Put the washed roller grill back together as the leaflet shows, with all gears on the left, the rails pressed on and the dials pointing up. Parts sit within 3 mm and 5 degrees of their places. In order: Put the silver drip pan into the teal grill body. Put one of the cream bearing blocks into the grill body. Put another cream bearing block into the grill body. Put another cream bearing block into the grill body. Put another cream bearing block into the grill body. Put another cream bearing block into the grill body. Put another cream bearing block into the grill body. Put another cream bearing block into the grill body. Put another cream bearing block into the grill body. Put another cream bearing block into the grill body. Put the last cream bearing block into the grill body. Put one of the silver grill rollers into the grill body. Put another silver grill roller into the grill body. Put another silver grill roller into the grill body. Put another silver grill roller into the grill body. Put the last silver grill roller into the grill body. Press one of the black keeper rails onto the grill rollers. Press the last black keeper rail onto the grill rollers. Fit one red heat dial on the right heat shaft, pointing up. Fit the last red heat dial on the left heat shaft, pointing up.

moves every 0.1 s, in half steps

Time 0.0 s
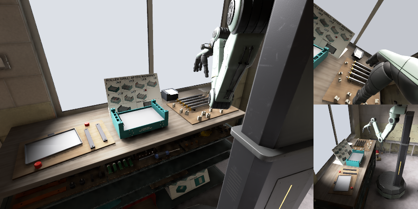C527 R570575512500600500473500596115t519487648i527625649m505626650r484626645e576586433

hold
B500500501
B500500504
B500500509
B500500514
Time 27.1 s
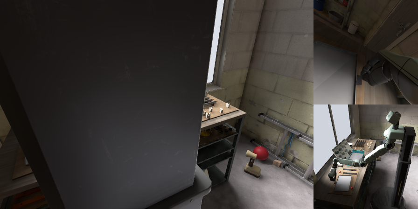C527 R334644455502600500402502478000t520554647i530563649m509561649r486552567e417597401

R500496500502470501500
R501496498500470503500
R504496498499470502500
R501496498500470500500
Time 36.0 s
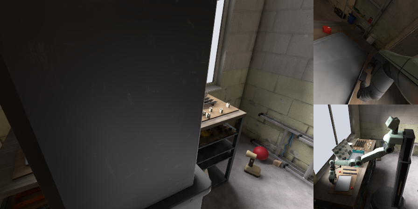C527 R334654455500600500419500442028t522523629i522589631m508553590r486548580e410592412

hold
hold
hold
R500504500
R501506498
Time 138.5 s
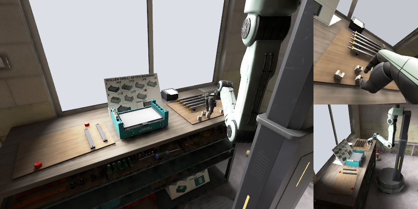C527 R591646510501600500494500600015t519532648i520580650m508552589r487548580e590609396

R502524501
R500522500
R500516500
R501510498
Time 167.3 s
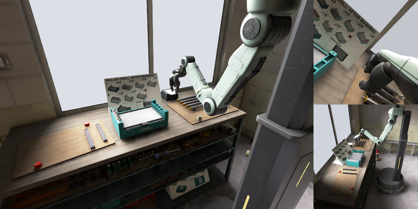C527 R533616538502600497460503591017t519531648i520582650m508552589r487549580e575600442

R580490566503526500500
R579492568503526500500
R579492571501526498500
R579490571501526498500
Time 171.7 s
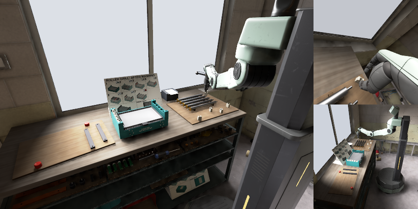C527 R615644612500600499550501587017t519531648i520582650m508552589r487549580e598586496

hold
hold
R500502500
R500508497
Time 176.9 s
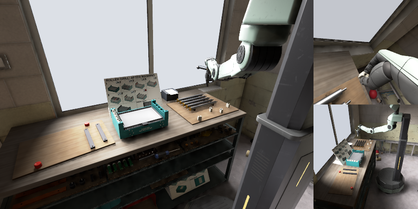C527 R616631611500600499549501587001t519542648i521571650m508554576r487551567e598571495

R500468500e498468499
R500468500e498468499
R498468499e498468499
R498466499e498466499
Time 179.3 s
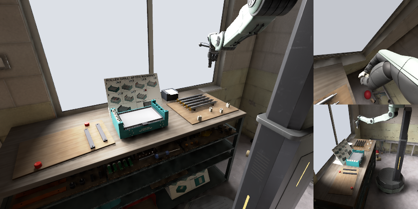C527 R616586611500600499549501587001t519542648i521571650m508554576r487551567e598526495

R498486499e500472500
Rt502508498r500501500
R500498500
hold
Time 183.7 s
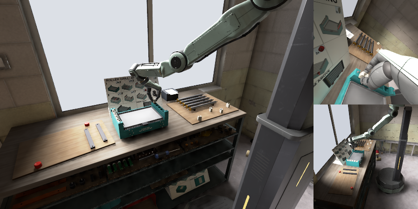C527 R494627520500600500595500531001t520543648i521571650m508554576r487552567e529544453

hold
hold
R505502504498500503500
R508504506496500505500
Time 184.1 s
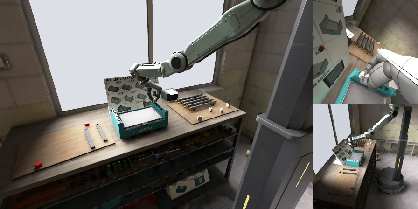C527 R495628521498600499595502531001t520543648i521571650m508554576r487552567e530544453

R506504505
hold
hold
R502500501
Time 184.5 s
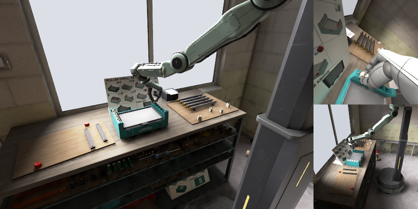C527 R495628521498600498595503531001t519543648i521571650m508554576r487552567e531545453

hold
hold
R500504500500502500500
R502510501
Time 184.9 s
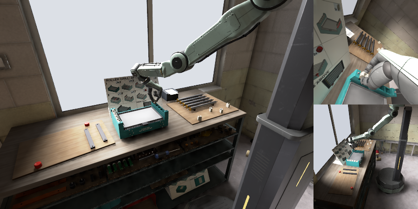C527 R496629521498600498595503530001t519543648i521571650m508554576r487552567e531545454

R500512500
R500512497
hold
hold
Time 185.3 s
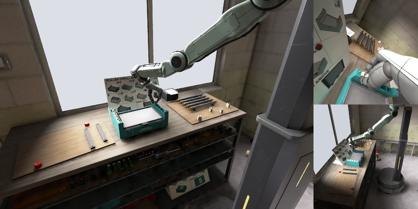C527 R496631521498600498595503530001t520543648i521571650m508554576r487552567e530544454

hold
hold
Rt501506498i501495499
Rt500502500i500498500
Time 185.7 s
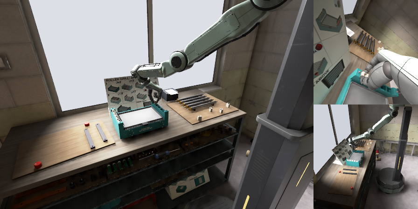C527 R496631521498600498595503530001t520543648i521572650m508554576r487552567e530544454

Rt500499500i500500499
Ri500500499
Rt500499500i500501500
hold
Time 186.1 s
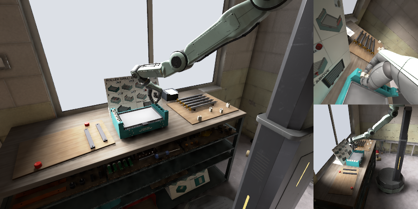C527 R496631521498600498595503530004t519541649i521573650m508554576r487552567e530544454

Rt500497500i499503500
Rt500492500i499506500m500499503r500498503
R502500501t500491500i499508500m500497505r500497507
Ri499505500m500499509r500497508
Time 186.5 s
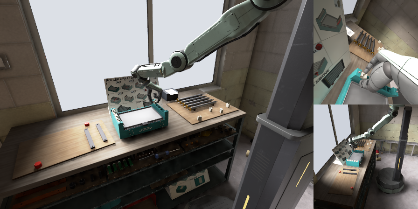C527 R496631521498600498595503530014t519533649i520580650m508552580r487549573e530544454

Rm500500507r500499507
Rm500501505r500500505
Rm500500503r500500503
Rm500500503
Rm500500503r500500501
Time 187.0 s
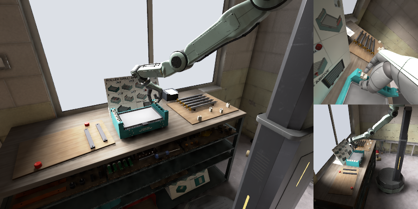C527 R496631521498600498595503530016t519531649i520581650m508552588r487549579e530544454

hold
R498500499
hold
R500498500
R500490503
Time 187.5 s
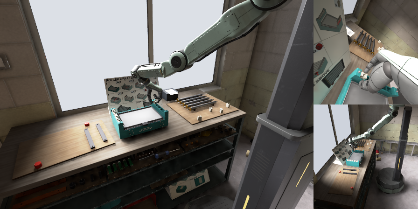C527 R496631521498600498595503530016t519531649i520581650m508552589r487549580e530544454

R502482504
R515472504
R534468506501502498500
R558478507
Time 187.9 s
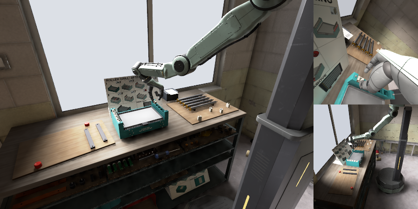C527 R499625522498600499596502529016t519531649i520581650m508552589r487549580e534549452

R580492511500504500500
R593506511500508500500
R597514509500508500500
R598514507500508500500
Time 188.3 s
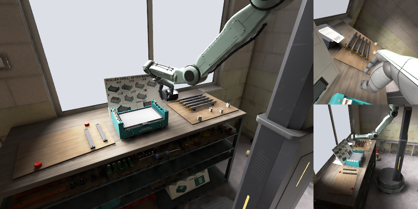C527 R518625524497600499597503525016t519531649i520581650m508552589r487549580e548561448

R598512510501510498500
R598512510501510498500
R600514508498508499500
R601514509498508499500
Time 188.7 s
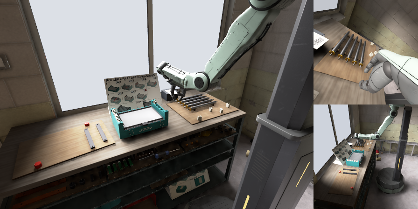C527 R541628526497600499598503519016t519531649i520581650m508552589r487549580e561568445

R601514509501508498500
R601514507501508498500
R600514504501510498500
R598512504501510498500
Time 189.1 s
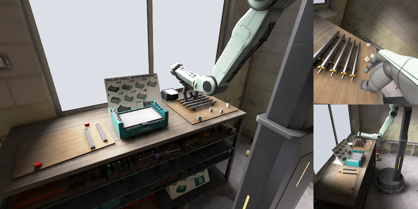C527 R563631528497600499599503512016t519531649i520581650m508552589r487549580e572572442

R595512507501510498500
R593514511501510498500
R591514509500510497500
R594514506500510497500
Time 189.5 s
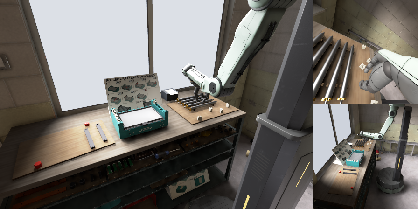C527 R585634530497600499600503504016t519531649i520581650m508552589r487549580e579574441

R594516506501510498500
R578526504501508498500
R559536502501504496500
R537534501501502496500
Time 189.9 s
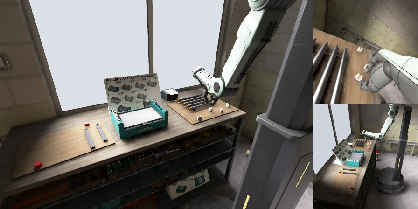C527 R602640531498600499600502499016t519531649i520581650m508552589r487549580e585574442

R516526502500502497500
R504516501
R500506500501500498500
hold
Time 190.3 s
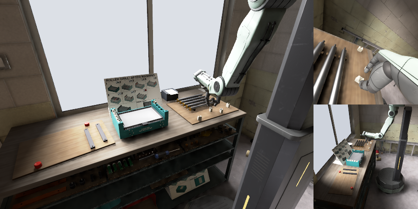C527 R605644531499600499600501498016t519531649i520581650m508552589r487549580e585574443

hold
hold
R500504500
R501512498
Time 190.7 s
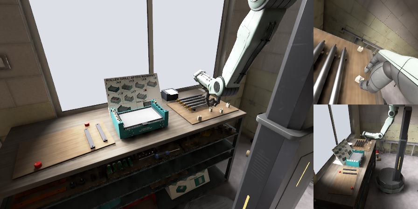C527 R605645531499600500600501498016t519531649i520581650m508552589r487549580e585574442

R501518498
R501522498
R498524499
R498524499
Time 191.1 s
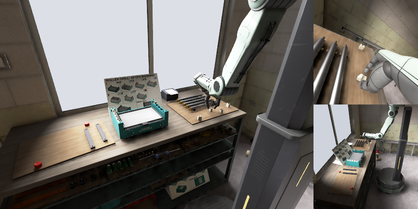C527 R605650531499600500600501498016t519531649i520581650m508552589r487549580e585573443

R498518499
R499512502
hold
hold
hold
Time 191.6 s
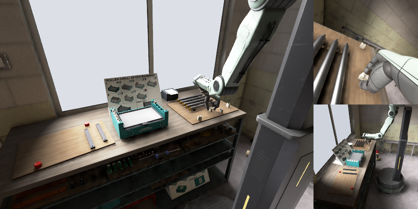C527 R605652531499600500600501498016t519531649i520581650m508552589r487549580e585573444

Rt500504500i500497500
Rt500505500i500496500
Rt500505500i500496500
Rt500504500i500496500
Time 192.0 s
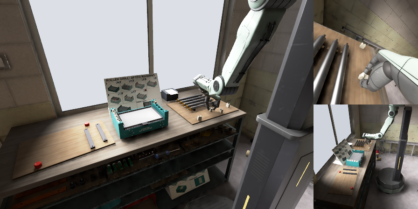C527 R605652531499600500600501498009t519536649i520577650m508552589r487549580e585573444

Rt500504500i500496500
Rt500504500i500495500
Rt500504500i500495500
Rt500504500i501495500
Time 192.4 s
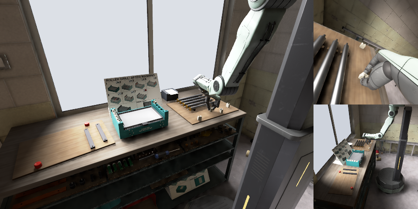C527 R605652531499600500600501498002t519541649i521572650m508552589r487549580e585573444

Rt500504500i501495500
Rt500502499i500497499
Rt501506498i501494498m500500498r500500498
Rt501509497i501492497m500499496r500500496
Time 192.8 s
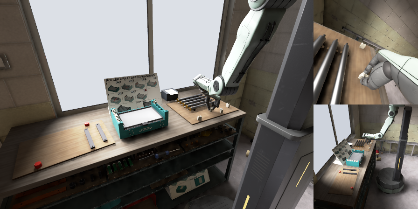C527 R605652531499600500600501498000t519542649i521570650m508552588r487549578e585573444

hold
Rt501509497i501492497m500500496r500500497
Ri501492498m500500496r500500497
Rm500500496r500500497
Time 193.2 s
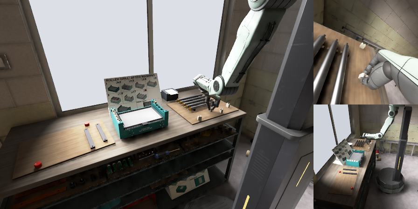C527 R605652531499600500600501498000t520544648i522569650m508552583r487549574e585573444

Rt501508498m500500496r500501497
R500498500m500500496r500501497
R500492500
R499482502t501507498i501494498m500501497r500501497
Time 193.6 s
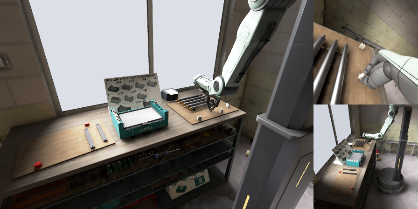C527 R605651531499600500600501498000t520545648i522568650m508552578r487550570e585573444

R499472502t500507498i501492497
R493460500
R484448498500498500500t501507498i501493498m500501499r500501499
R462452494500494500500
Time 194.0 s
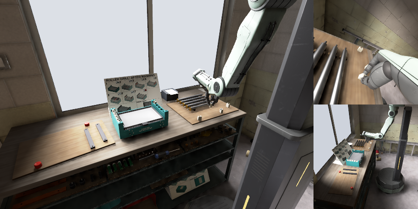C527 R602641531499600500600501499000t519545648i522568650m508553576r487551568e584574442

R433468489498492499500
R413480489498492499500
R404484487500492500500
R405486485499492502500
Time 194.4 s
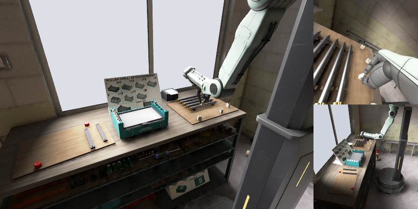C527 R582636528500600500600500506000t519545648i522568650m508554576r487552568e579574439

R404484484499492502500
R405484485499492502500
R407486487499490502500
R407486487499490502500
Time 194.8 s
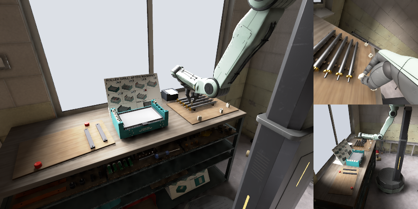C527 R561633524500600500599500513000t519545648i522568650m508554576r487552568e572573439

R409486484499492502500
R412486483499492502500
R415484486499492502500
R416482488499492502500
